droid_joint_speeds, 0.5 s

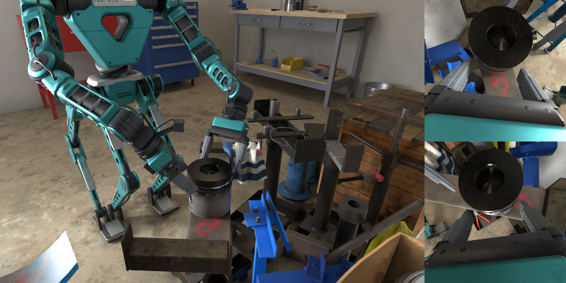R joints 53 13 -53 38 -97 57 -66, 619 -90 586, 22 57 -79, 93 -36 0, 94. L joints 49 4 -38 40 -118 58 -58, 616 32 586, 25 -56 -79, -92 -40 0, 94. Torso joints 30. Camera 1138 -429 1000, -69 57 -45, 64 77 0

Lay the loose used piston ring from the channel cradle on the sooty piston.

[0.00, 0.01, 0.00, 0.00, 0.01, 0.01, -0.01, 0.00, 0.00, 0.01, 0.00, 0.00, 0.01, 0.01, -0.01, 0.00, 0.000]
